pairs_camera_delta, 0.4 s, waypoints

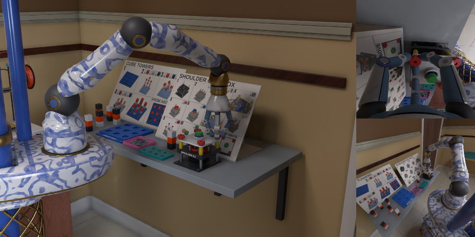R 142 57 1484, 0 96 28, -93 10 -35, 24, tips 0 -20 146, 16 9 146, -18 10 146. Base. Camera 583, 0 -96 -28

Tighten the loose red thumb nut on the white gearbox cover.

position x=+0 y=+0 z=+0 rotation rx=-0.1 ry=+31.8 rz=+9.4 grip=-17 thumb thumb_x=+0 thumb_y=+7 thumb_z=-3 index index_x=-10 index_y=-6 index_z=-5 middle middle_x=+11 middle_y=-7 middle_z=-5 | base forward=+0 left=+0 turn_left=+0.0
